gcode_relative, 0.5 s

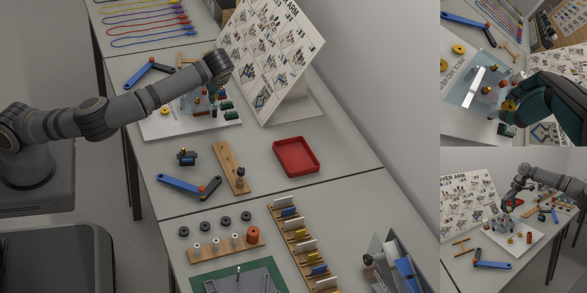R 573 68 85, 1 0 -100, 19 98 0, 18, tips 13 23 104, 18 52 106, 3 53 105. Camera 353 -1159 1134, 14 69 -71, 99 -16 4

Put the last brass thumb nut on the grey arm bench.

G91 G1 X-66.7 Y-14.3 Z-2.0 A0.0 B0.2 C-3.3 S2.8
M100 (thumb) -1.7 -1.4 1.0
M100 (index) -0.3 0.2 0.5
M100 (middle) 0.4 0.4 0.8
